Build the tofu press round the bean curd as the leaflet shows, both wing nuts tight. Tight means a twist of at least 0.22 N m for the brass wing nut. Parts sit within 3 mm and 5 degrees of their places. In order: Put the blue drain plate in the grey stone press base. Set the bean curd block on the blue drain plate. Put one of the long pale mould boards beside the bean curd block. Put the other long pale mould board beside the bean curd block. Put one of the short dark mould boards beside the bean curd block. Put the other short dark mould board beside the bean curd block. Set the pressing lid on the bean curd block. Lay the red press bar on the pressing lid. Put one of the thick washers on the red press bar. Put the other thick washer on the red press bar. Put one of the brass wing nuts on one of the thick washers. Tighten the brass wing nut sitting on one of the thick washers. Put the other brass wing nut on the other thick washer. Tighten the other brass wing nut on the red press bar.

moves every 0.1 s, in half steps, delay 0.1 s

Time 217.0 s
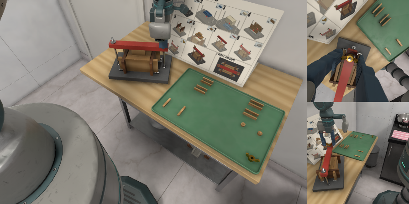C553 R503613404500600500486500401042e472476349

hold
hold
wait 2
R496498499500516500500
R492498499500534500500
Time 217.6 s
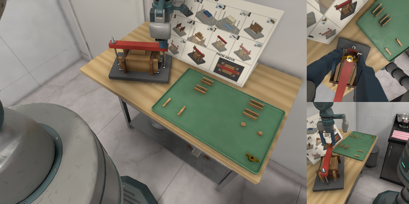C553 R503613404500600500484500401042e472476350

R490498500500552500500
R488498503500562500500
R487498505500568500500
R488498507501568502500
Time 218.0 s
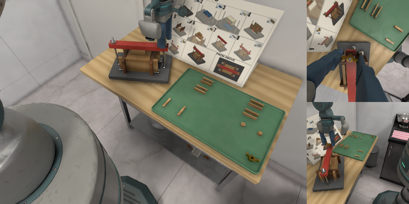C553 R501613405500600499446500416042e471476350

R490498507501568502500
R491498508501568501500
R492498509500570500500
R494498510500570500500
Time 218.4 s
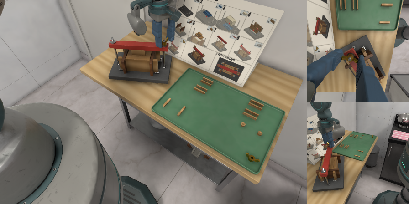C553 R500613407500600499412500453042e470477351

R495498511502568501500
R499498512502568501500
R500498512502568500500
R502498512502568500500
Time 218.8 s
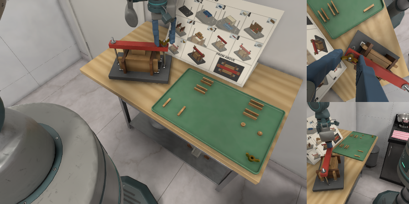C553 R499613410500600499400500503042e469478352

R503498512502568500500
R505498511502568500500
R506498511502570499500
R507498510502570499500
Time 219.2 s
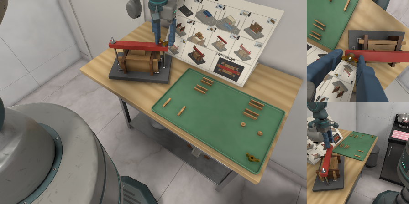C553 R500613413499600500415500552042e470480353

R509498509502568499500
R510498507500568500500
R511498506500568500500
R512498503501568498500
